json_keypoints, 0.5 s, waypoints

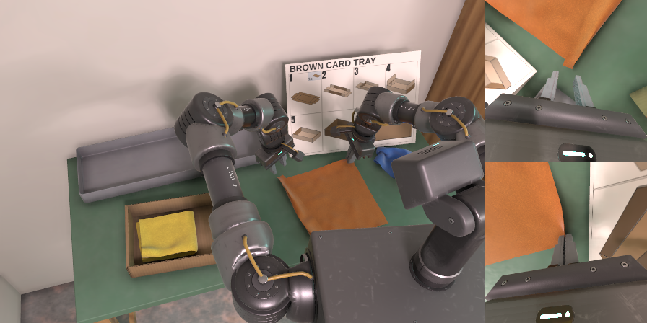R 656 -73 22, 5 11 -99, 98 20 7, 2. L 611 163 64, 12 -15 -98, -59 78 -19, 30. Base. Camera -242 295 1203, 61 -2 -79, -6 -100 -2
{"right": {"points": [649.7, -86.5, 141.0, 645.3, -75.1, 21.1, 666.4, -70.7, 22.7]}, "left": {"points": [596.0, 181.5, 181.4, 595.8, 182.7, 58.9, 625.2, 143.6, 68.5]}, "base": [0.0, 0.0, 0.000]}

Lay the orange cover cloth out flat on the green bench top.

{"right": {"points": [649.6, -86.5, 141.1, 645.9, -74.9, 21.3, 665.9, -70.9, 22.8]}, "left": {"points": [582.1, 169.0, 190.0, 571.4, 172.7, 66.2, 617.9, 128.4, 78.1]}}
